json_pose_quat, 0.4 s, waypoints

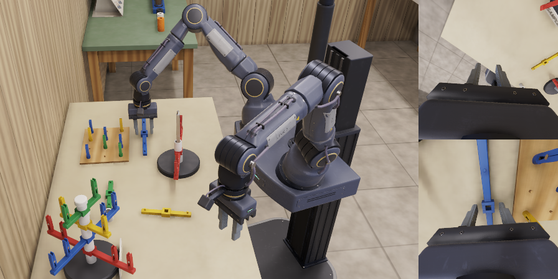R 462 -377 22, -1 0 -100, 97 -25 -1, 48. L 468 438 272, 0 0 -100, 31 -95 0, 34. Base. Camera 818 1098 1071, -32 -74 -59, -92 38 3
{"right": {"position": [0.462, -0.377, 0.022], "rotation": [0.003, -0.791, -0.612, 0.001], "gripper": 0.048}, "left": {"position": [0.468, 0.438, 0.272], "rotation": [0.000, 0.987, 0.158, 0.000], "gripper": 0.034}, "base": [0.000, 0.000, 0.000]}

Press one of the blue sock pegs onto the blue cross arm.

{"right": {"position": [0.480, -0.368, 0.063], "rotation": [0.003, -0.836, -0.549, 0.002], "gripper": 0.033}}
